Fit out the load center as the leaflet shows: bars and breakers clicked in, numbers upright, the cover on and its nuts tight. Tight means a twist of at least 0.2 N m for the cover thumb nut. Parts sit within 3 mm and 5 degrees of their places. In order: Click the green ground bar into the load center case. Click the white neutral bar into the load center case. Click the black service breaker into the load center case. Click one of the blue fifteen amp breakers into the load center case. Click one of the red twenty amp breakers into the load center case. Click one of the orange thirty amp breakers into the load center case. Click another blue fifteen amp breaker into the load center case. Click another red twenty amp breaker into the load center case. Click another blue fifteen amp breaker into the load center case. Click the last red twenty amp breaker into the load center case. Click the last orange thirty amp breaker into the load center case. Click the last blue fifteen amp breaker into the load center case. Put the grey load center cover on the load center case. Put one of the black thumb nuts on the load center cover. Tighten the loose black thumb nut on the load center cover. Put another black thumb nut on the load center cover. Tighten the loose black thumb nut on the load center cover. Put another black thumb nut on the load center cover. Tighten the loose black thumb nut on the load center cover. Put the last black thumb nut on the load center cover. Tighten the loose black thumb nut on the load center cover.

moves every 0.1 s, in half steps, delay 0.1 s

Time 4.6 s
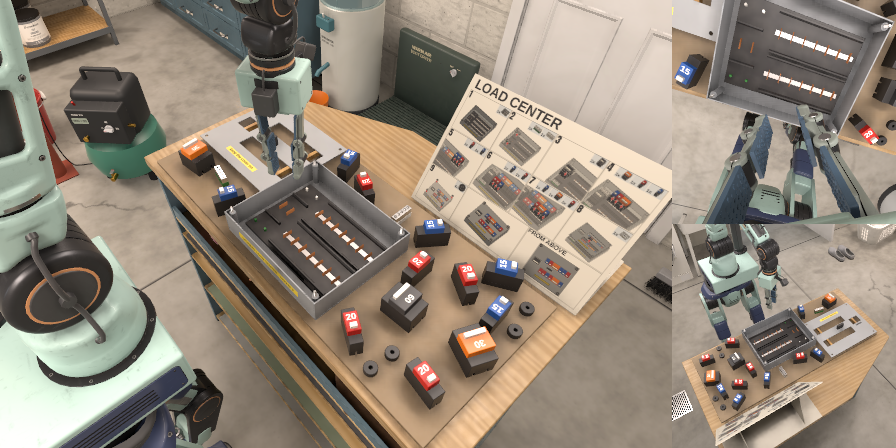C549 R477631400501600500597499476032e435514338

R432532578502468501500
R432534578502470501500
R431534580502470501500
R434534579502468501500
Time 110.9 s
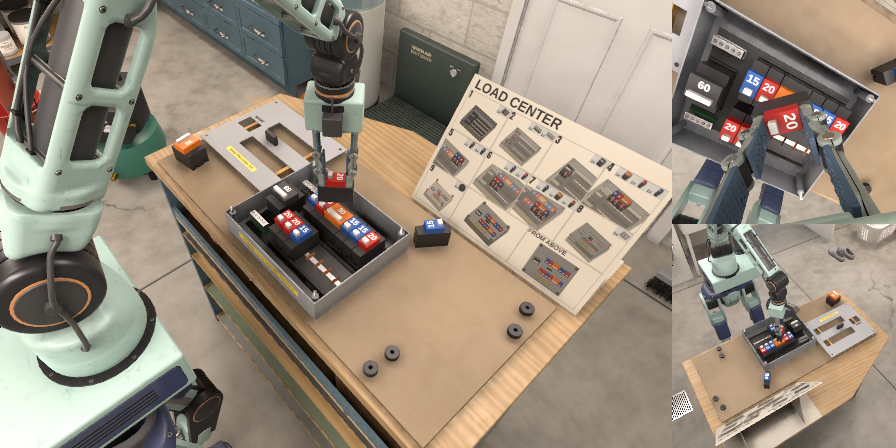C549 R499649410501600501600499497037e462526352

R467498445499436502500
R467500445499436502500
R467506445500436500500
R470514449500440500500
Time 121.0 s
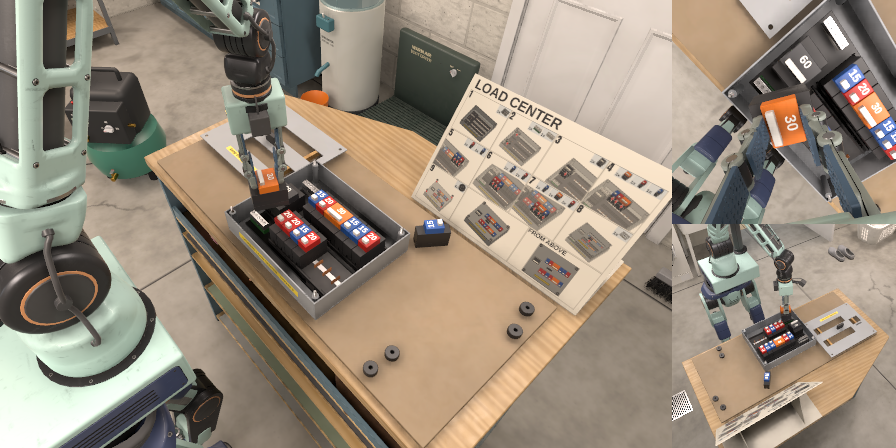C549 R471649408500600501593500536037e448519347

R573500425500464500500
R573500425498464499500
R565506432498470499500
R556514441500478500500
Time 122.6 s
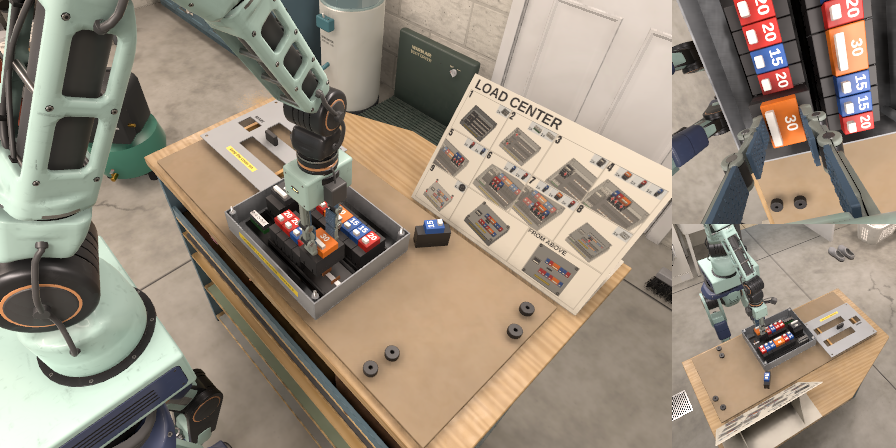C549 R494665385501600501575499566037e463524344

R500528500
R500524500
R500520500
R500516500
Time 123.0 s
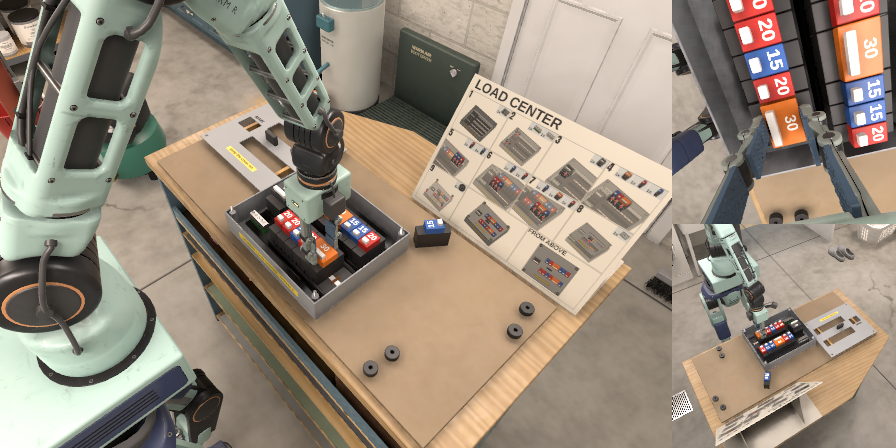C549 R493671385501600501575499566037e466527346

R501516498
hold
hold
R500506500
R500498500
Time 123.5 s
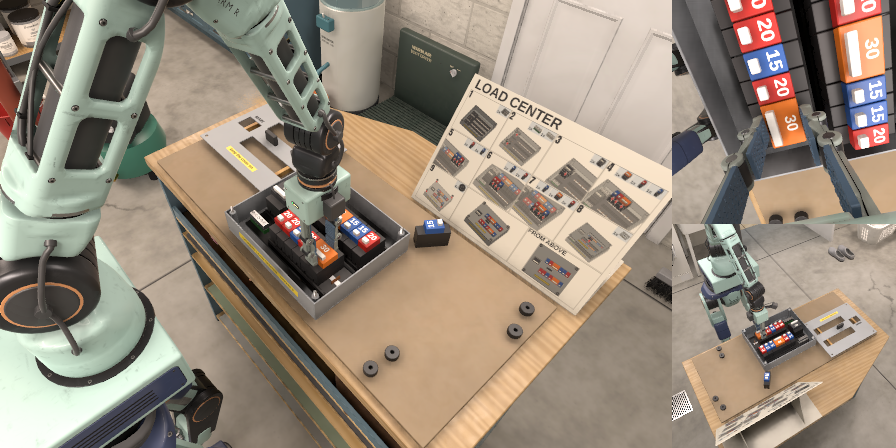C549 R493671385501600501575499566037e467527347

R500496500
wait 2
R500500500
R500504500500500500514
R500504500500500500512
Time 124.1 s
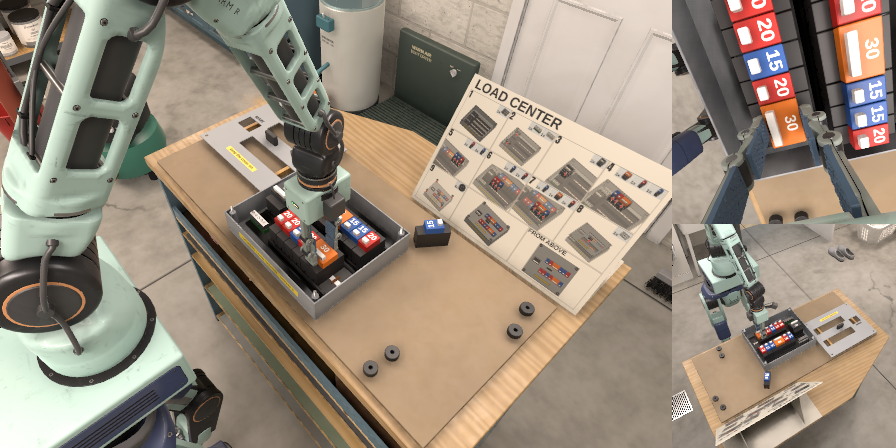C549 R493671385501600501575499566037e466527346

R500504500
hold
hold
hold
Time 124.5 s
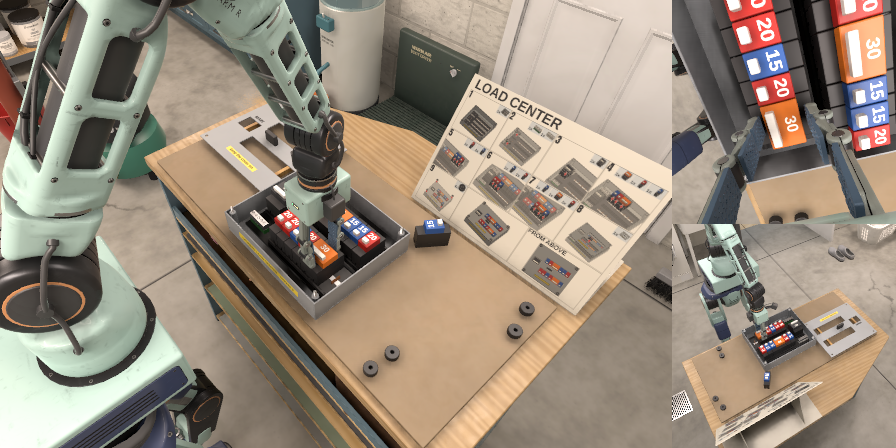C549 R493672385501600501575499566049e467527347

R500480500
R504458502500500500504
R520444505500506500500
R542444514500512500500
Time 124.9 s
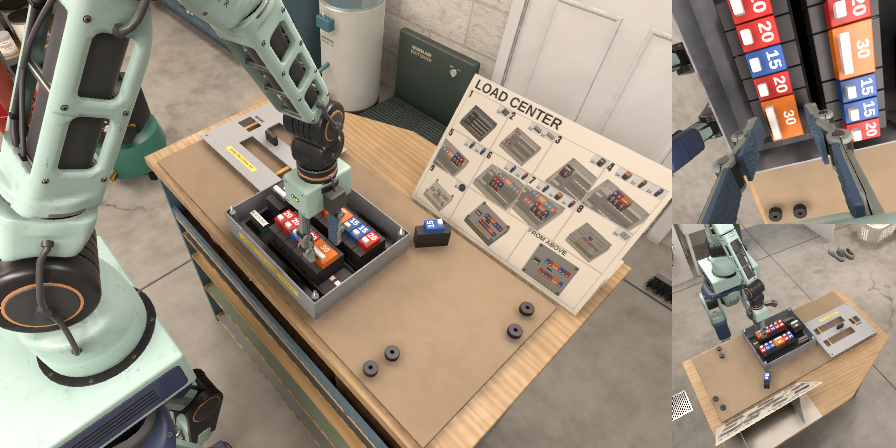C549 R495664386502600501576498565053e463524343

R566466524499520502500
R585488531499528502500
R593502533499532502500
R595502534500532500500
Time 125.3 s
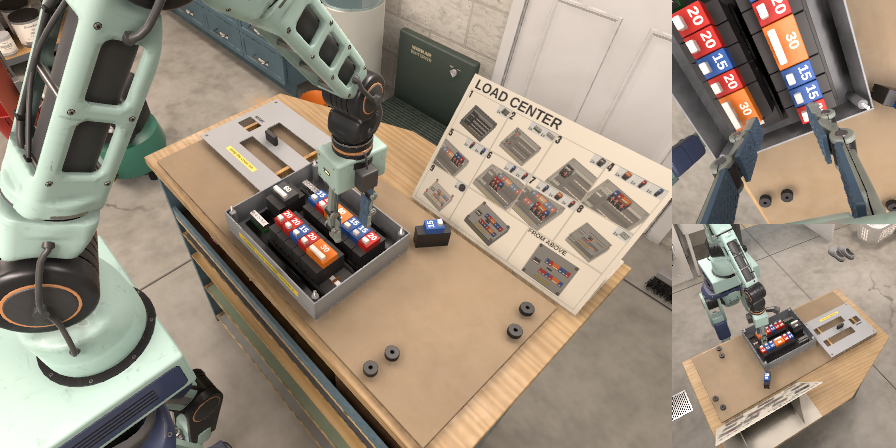C549 R512659392500600500587500549054e469528345

R597502535501532498500
R598500536501532498500
R597500533500532500500
R593502533500530500500
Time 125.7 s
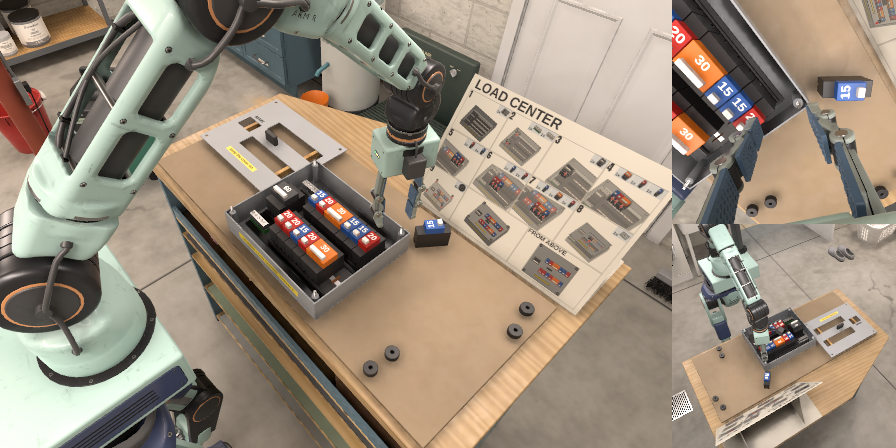C549 R534659399499600500596501526054e480539351

R585506531501528498500
R574512526501524498500
R549524518501514498500
R524532510501506498500
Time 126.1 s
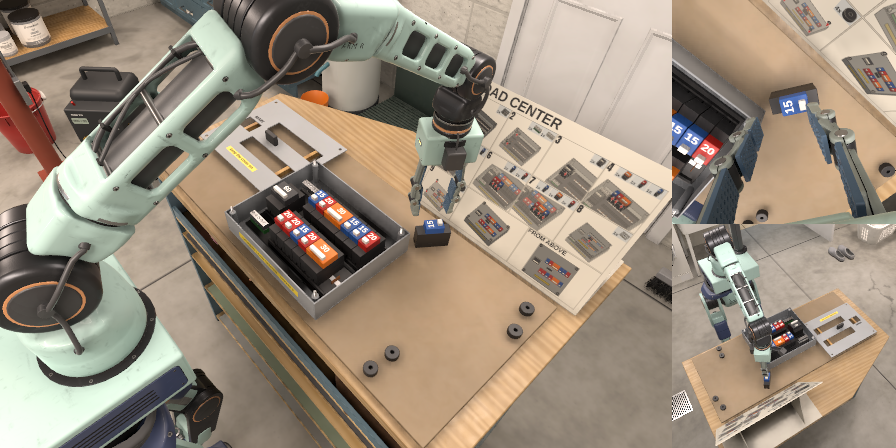C549 R549662405499600500600501510054e489552357

R509522504
hold
hold
hold
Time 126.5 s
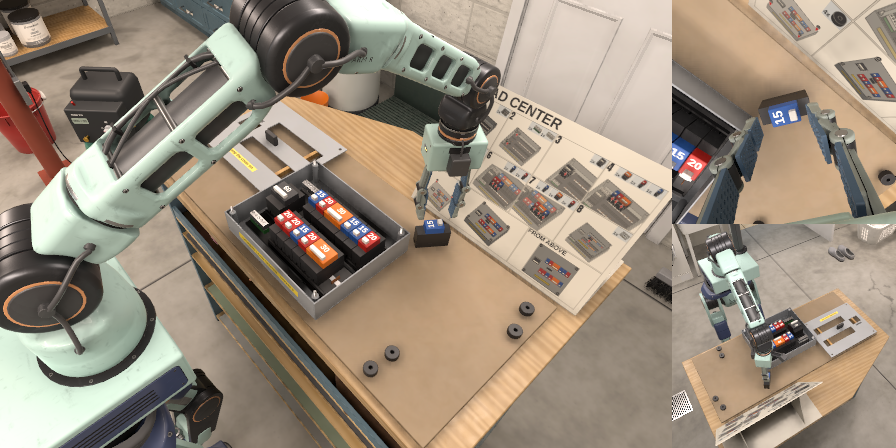C549 R550665405499600500600501509054e490554358

R499516497
R499532497
R499542497
R500540500501500498492
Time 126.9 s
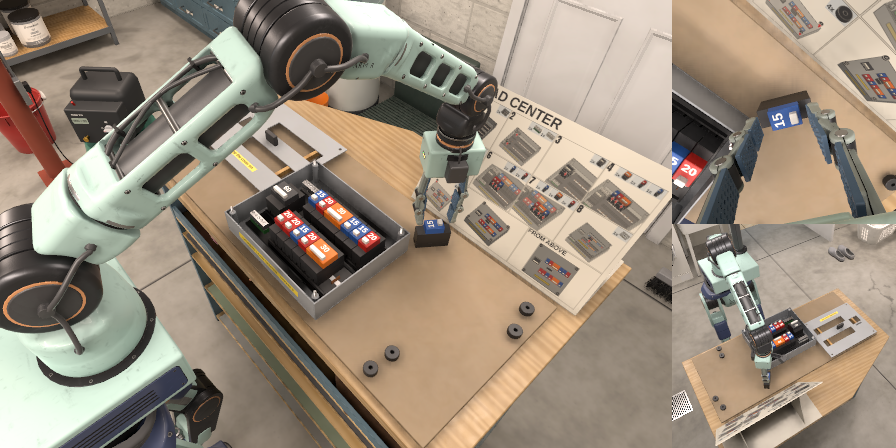C549 R550671405499600500600501509054e491556358

R500526500
R500510500498500499474
R500504500
R500504500500500500500
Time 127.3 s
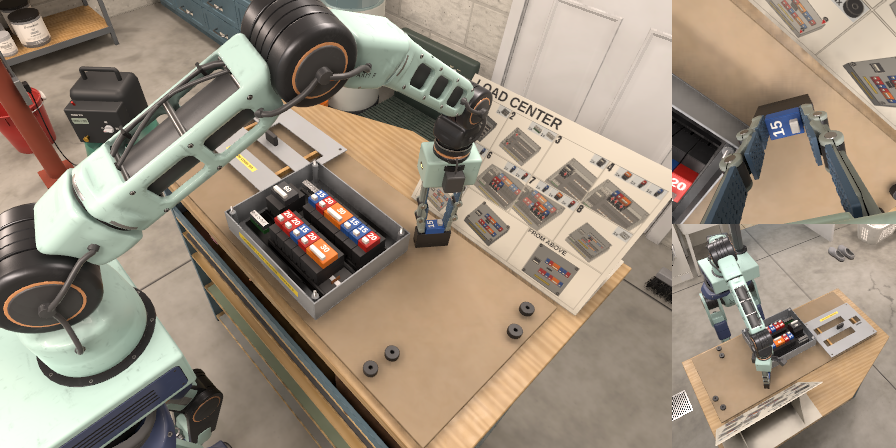C549 R550674405500600500600500509037e491558359

R500504500
hold
hold
R500482500
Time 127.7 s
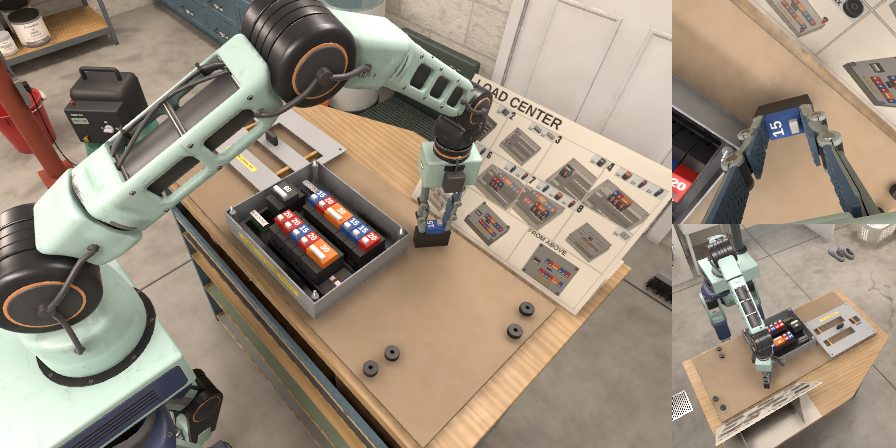C549 R550674405500600500600500509037e492558359

R500458500
R500424500
R496406498500504500500
R486408493500528500500
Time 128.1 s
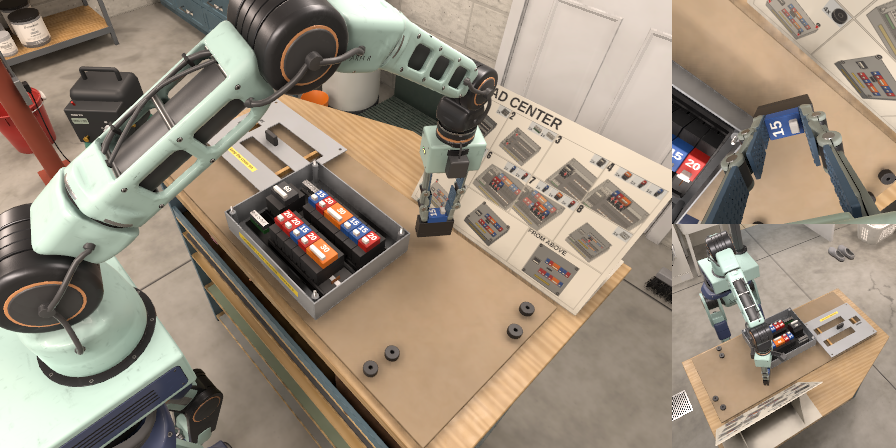C549 R550660405501600500600499508037e488550357

R470424483500554500500
R456454476499572502500
R448478470499580502500
R445494468499582502500
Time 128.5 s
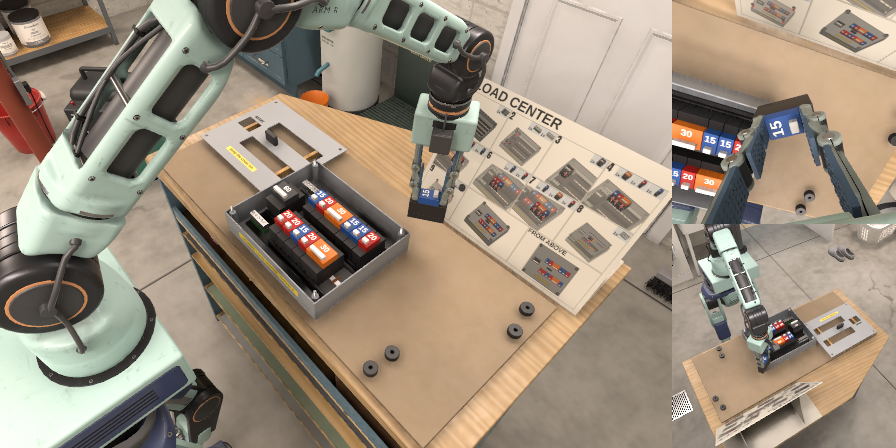C549 R541649400501600501591500459037e477538355

R443496467499584502500
R441498466497584501500
R443500467497582501500
R442500469499582502500
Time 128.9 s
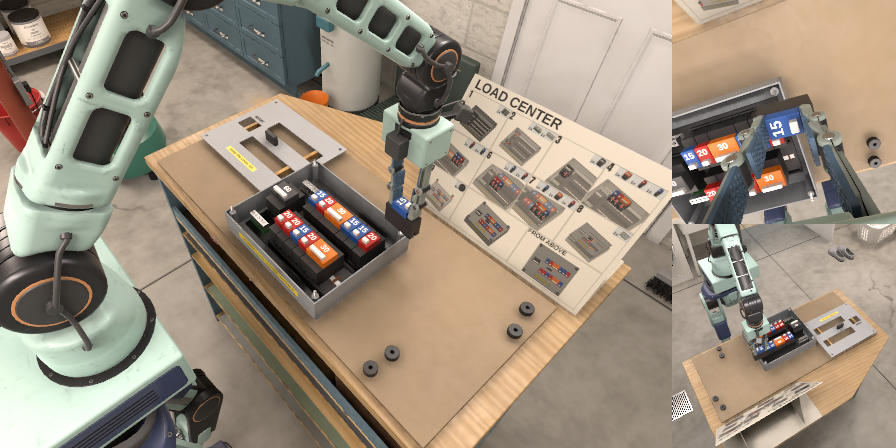C549 R529649393501600500549500413037e466530354

R443498467499584502500
R443498467499582502500
R443498467498584499500
R443498467498584499500
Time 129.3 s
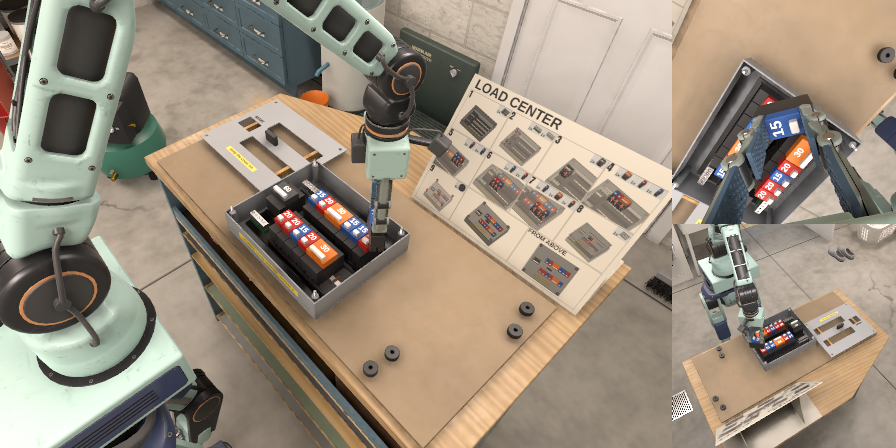C549 R516649385501600501487501401037e456523353

R443500467499582502500
R443508467499582502500
R445514468499576502500
R462526479500550500500
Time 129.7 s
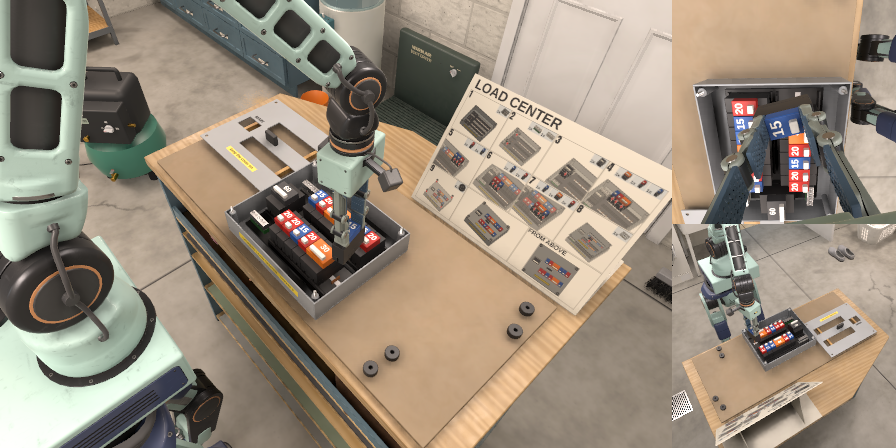C549 R503650378500600501433501426037e447519350

R481534488500524500500
R493524496499508502500
R498508499
hold
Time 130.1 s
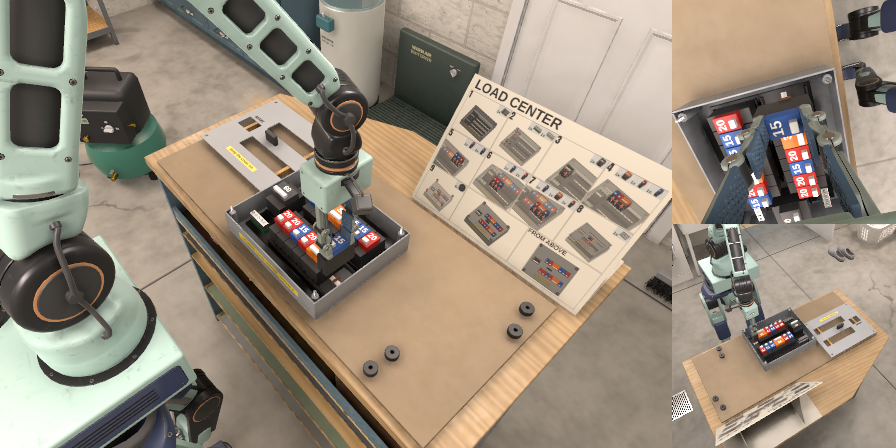C549 R501655377500600500425500434037e448520352

hold
R499512502
R497528501
R498542499501500498500
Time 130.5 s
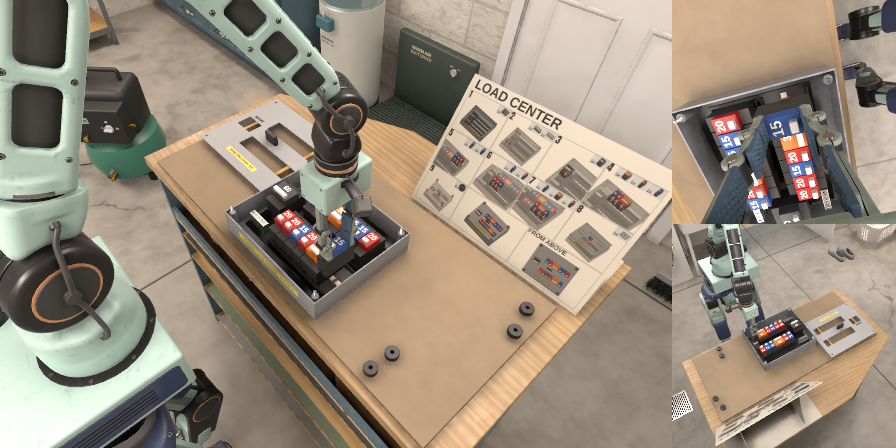C549 R500658377500600500425500434037e449521353

R500548500
R497544501
R496536503
R499528502
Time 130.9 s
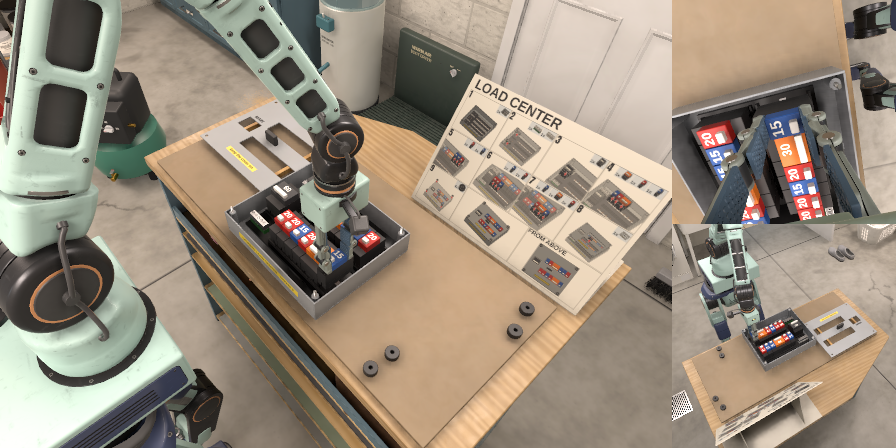C549 R500668377501600501425501434037e455525358

R500524500
R500522500
R500518500
R501516498
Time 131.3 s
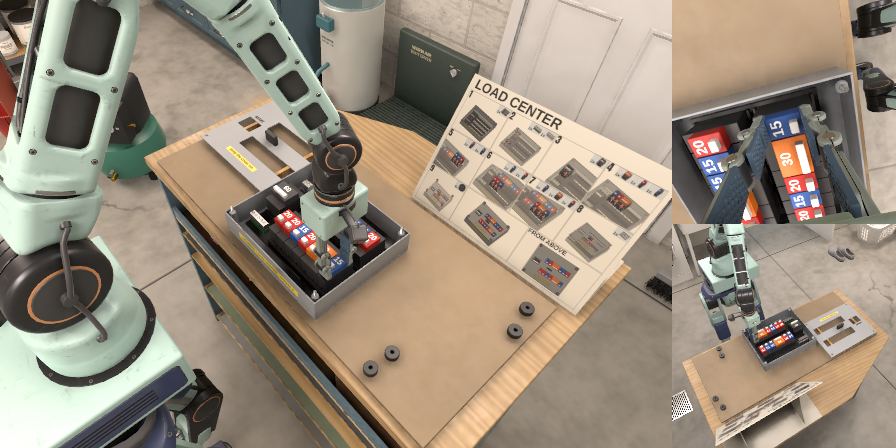C549 R500671377501600501425501434037e457527359

hold
hold
R500506500
R500498500
R500496500
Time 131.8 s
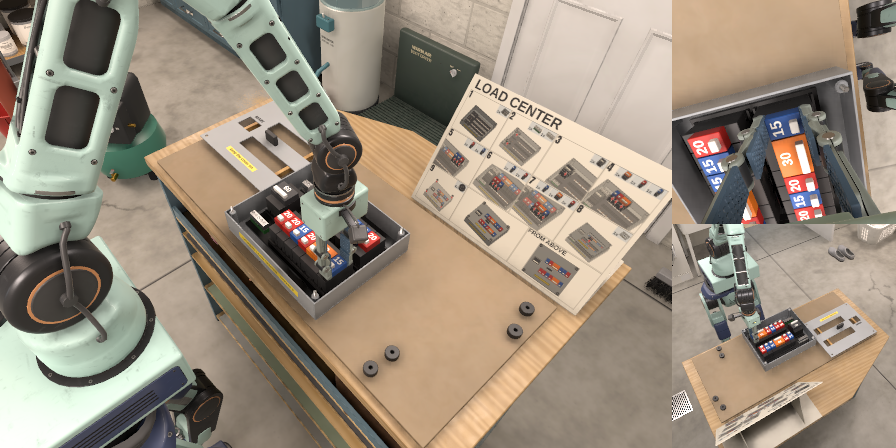C549 R500671377501600501425501434037e457527359

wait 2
R500500500
R500504500500500500514
R500504500500500500512
hold
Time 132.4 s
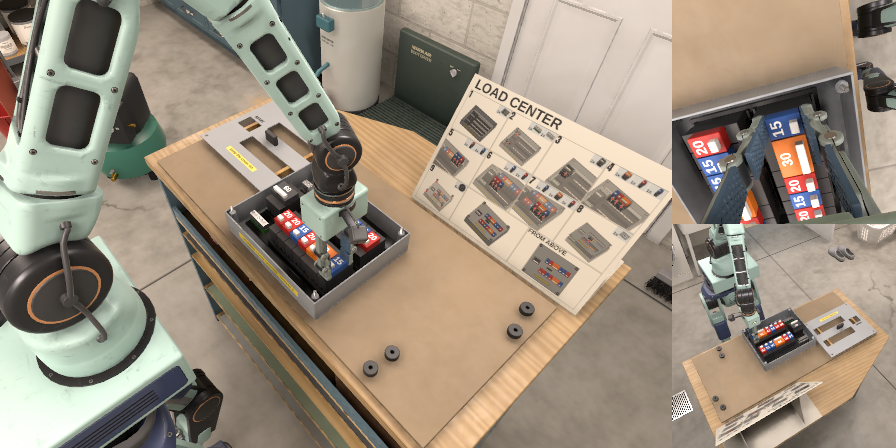C549 R500672377501600501425502434049e457527359

hold
hold
hold
R500478500
R499456506500500500483
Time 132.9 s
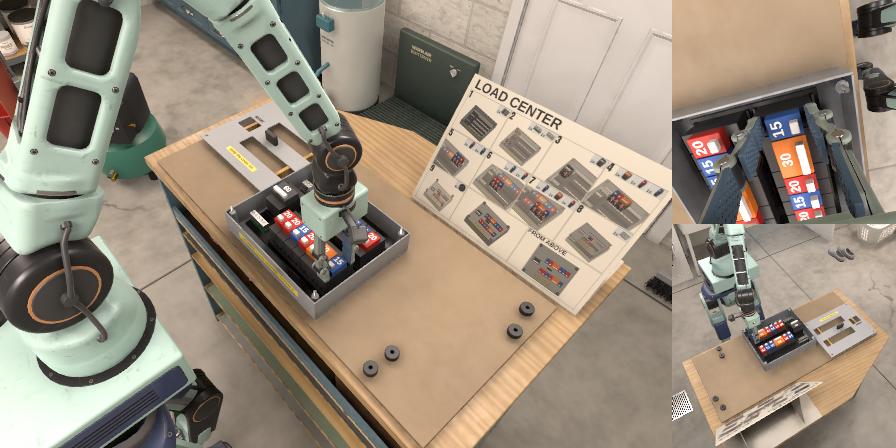C549 R500671377501600501425501434049e456526359

R491442527
R481444551
R470466574
R463490591
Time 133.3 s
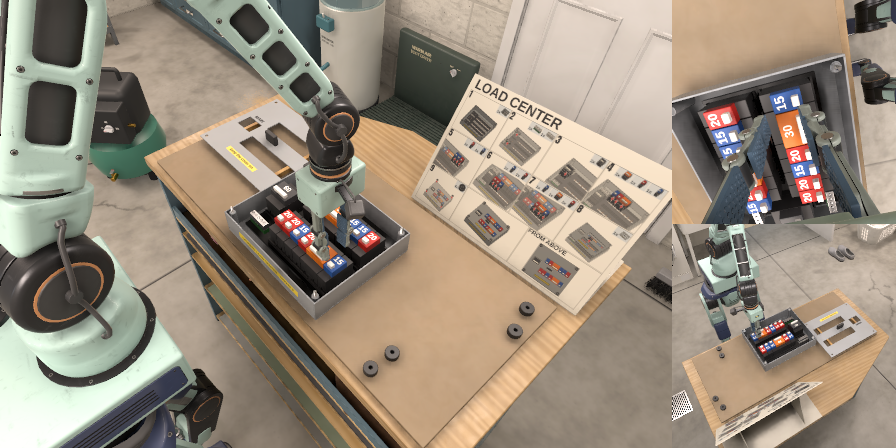C549 R497660385501600501425502434032e447522358

R461502601
R461502604
R460500603500500500500
R460500603
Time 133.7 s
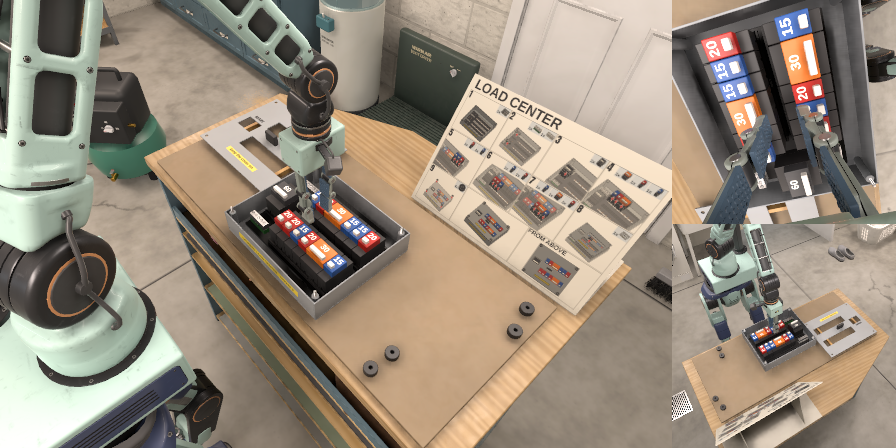C549 R489659407501600501425501434032e443526368

R460502603
R461502601
R461500601
R461500604e489534544
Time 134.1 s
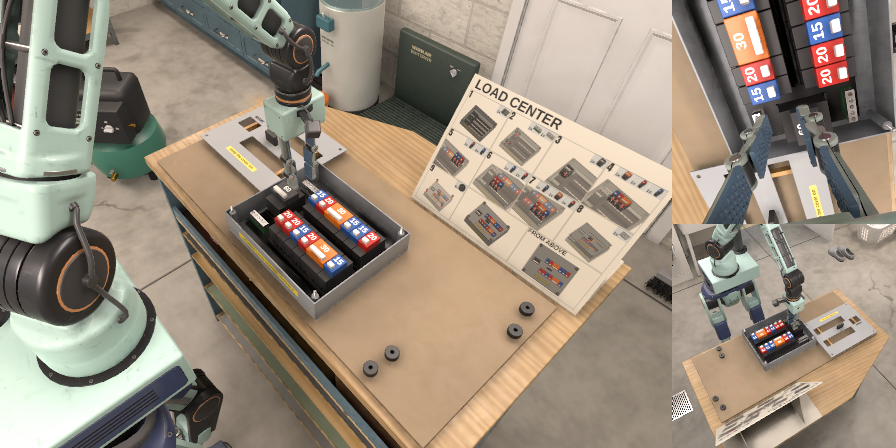C549 R480659430501600500425501434032e438533379

R462500602500500500500
R460500603
R460502603
R460502603
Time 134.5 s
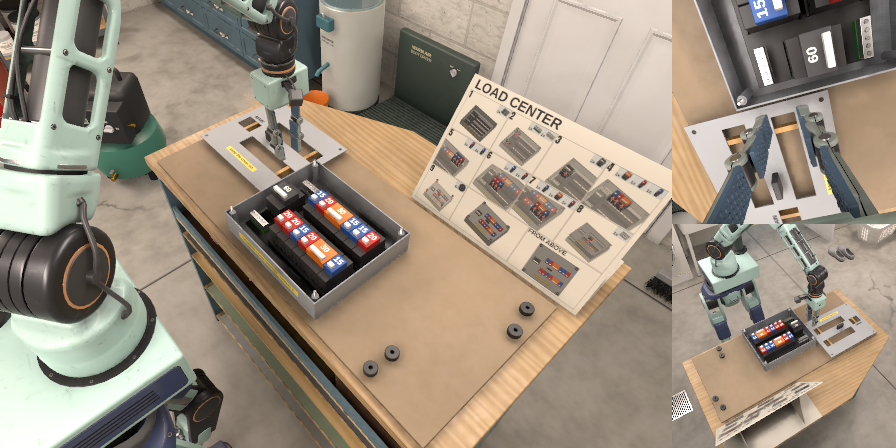C549 R472659449501600499425500434032e436540387

R461502601502500501500
R461502601
R464508594
R471516580
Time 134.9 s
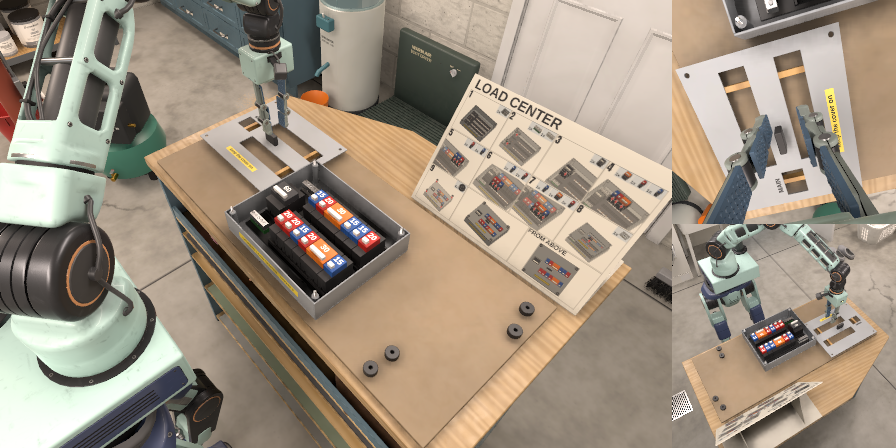C549 R462659474500600499425500434032e433557401

R481530551
R490538524
R499526506
hold
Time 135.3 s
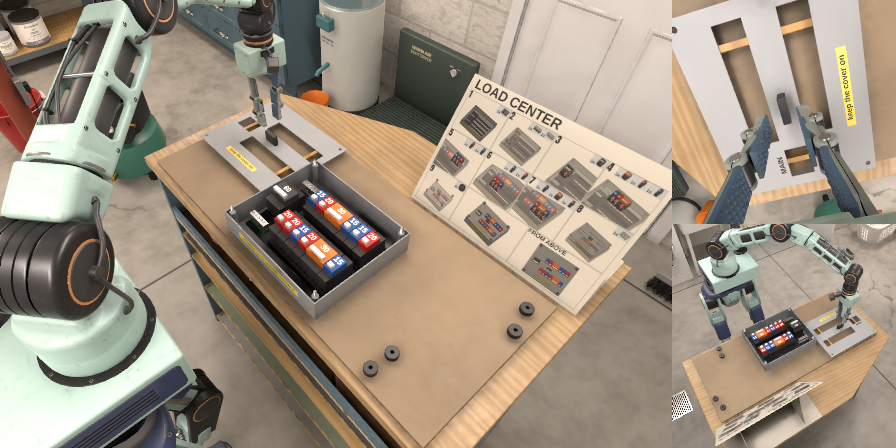C549 R459666484500600499425500434032e433567406

hold
R500500500
R500502500
R497514501
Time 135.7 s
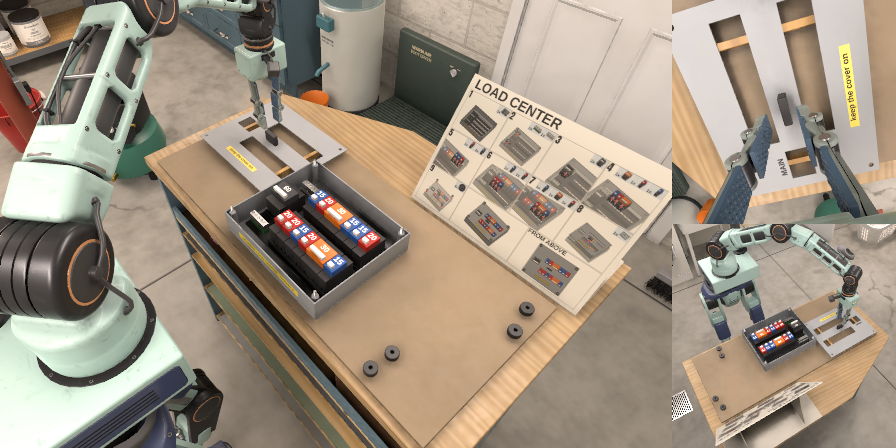C549 R459666484500600500425500434032e433566406

R496528503
R498540504
R500546500
R501546498
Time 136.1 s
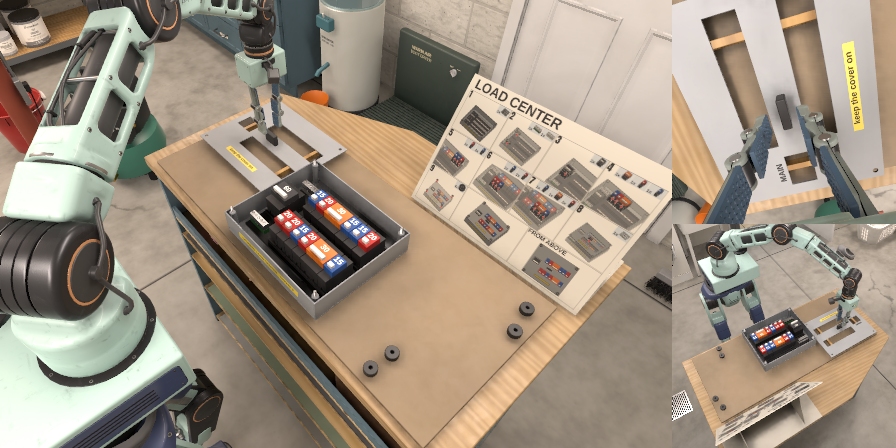C549 R458672484500600500425500434032e433569407

R500542500500500500488
R499524502
R500510500500500500468
R500502500
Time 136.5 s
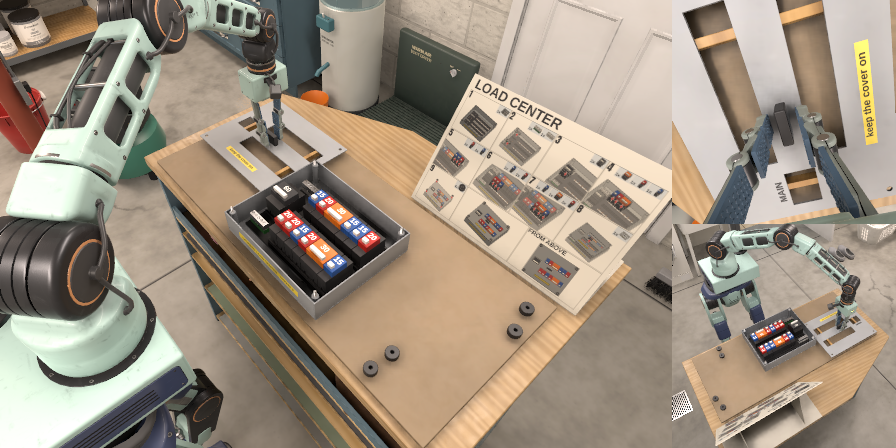C549 R458680484500600500425500434020e434574408

R500504500
hold
hold
R500480500
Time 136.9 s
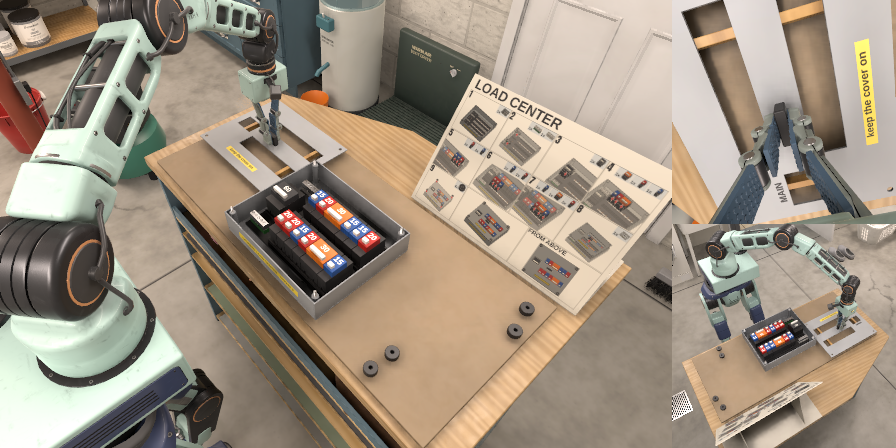C549 R458680484500600500425500434012e434574409

R500454500
R503414499
R504394491
R515404465
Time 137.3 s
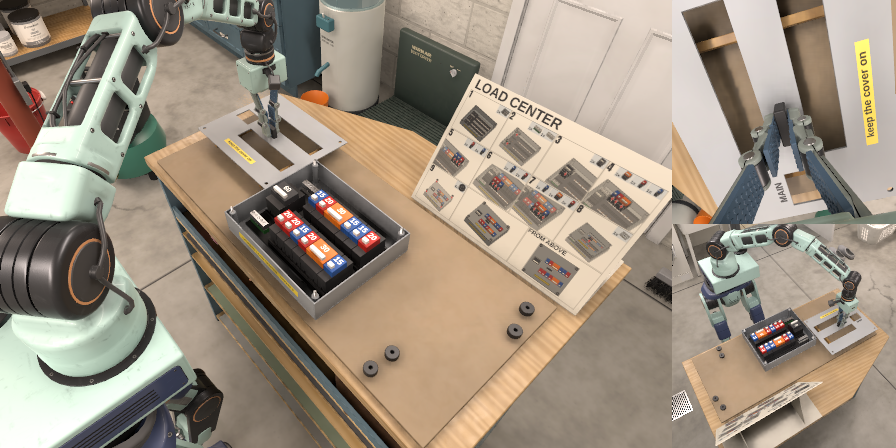C549 R459668484500600500425500434012e433565405

R527432433
R537462409
R539484399
R540496397
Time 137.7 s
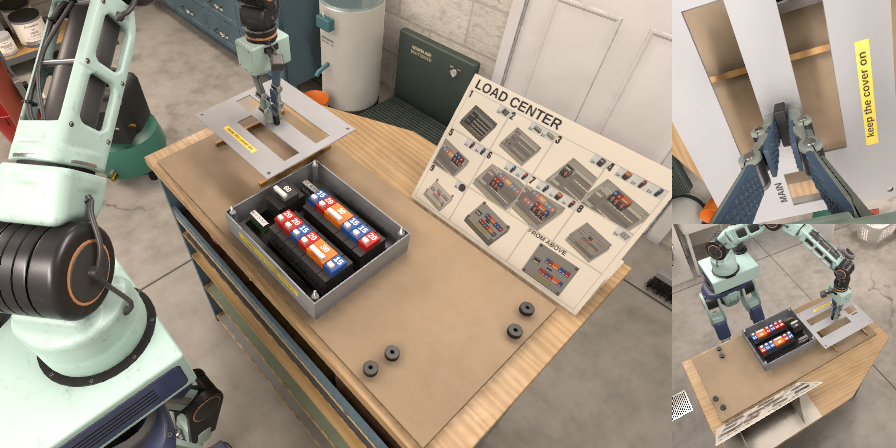C549 R464656471500600501425501434012e433550397

R541498395
R541496395
R540496397
R541496395
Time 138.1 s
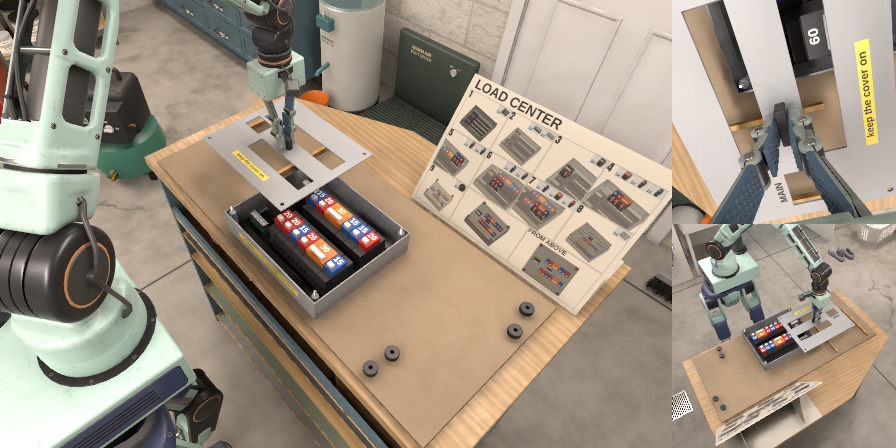C549 R474656445500600501425501434012e437535382

R540496397
R540496397
R540498397
R538500403
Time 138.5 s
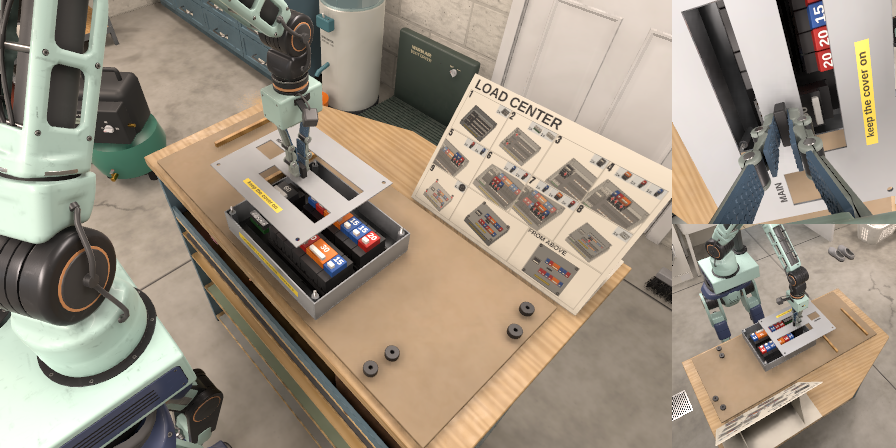C549 R482657425500600500425501434012e440529374

R533506416499500502500
R522522444
R510532471
R503522490
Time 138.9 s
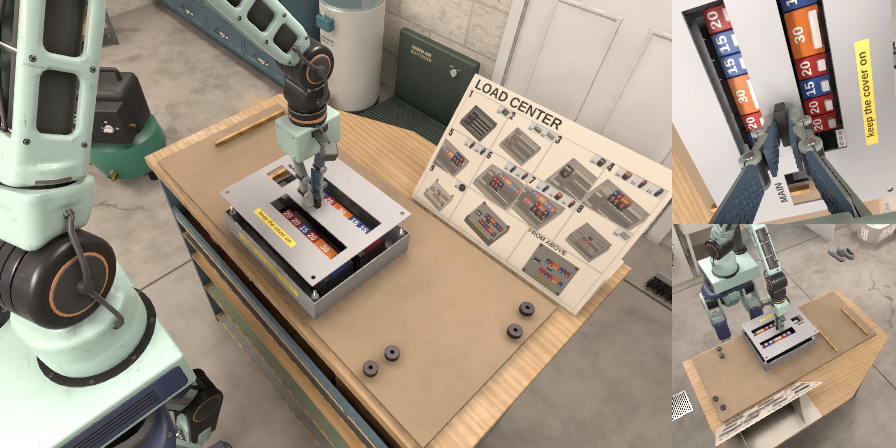C549 R489659407500600501425500434012e444526367

hold
hold
hold
R499504502
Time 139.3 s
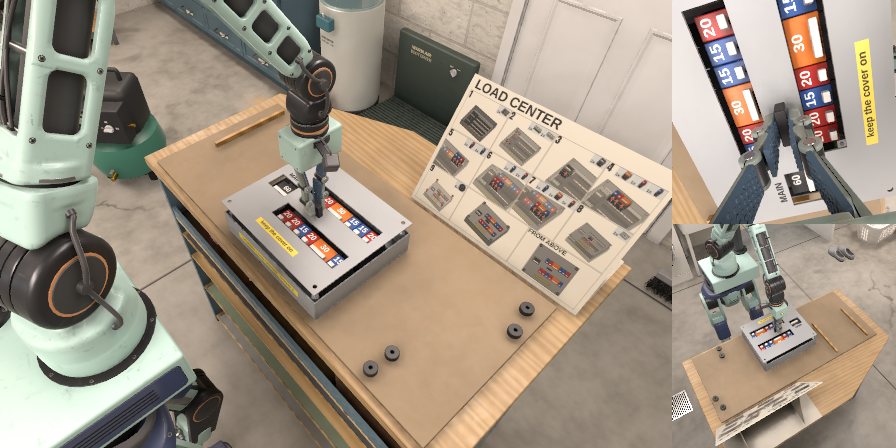C549 R489662406500600500425500434012e445527368

R499512502
R500514500500502500500
R500514500
R500514500
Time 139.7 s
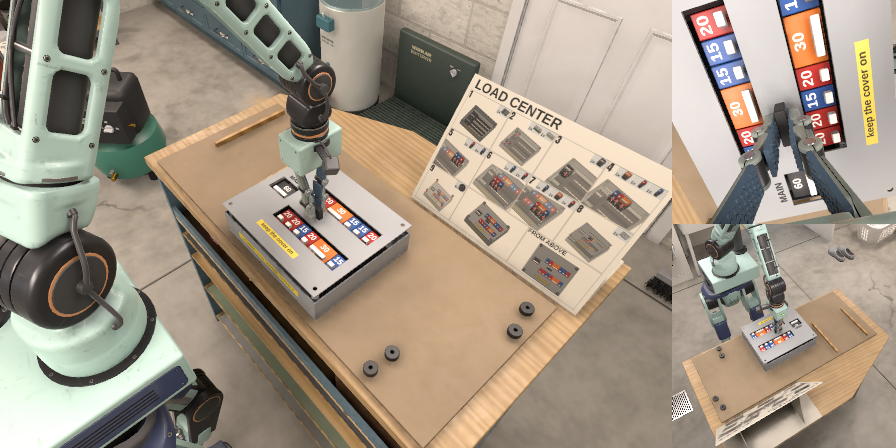C549 R489665406500600500425500434012e447529370

R500514500
R500516500
R500516500
R500508500
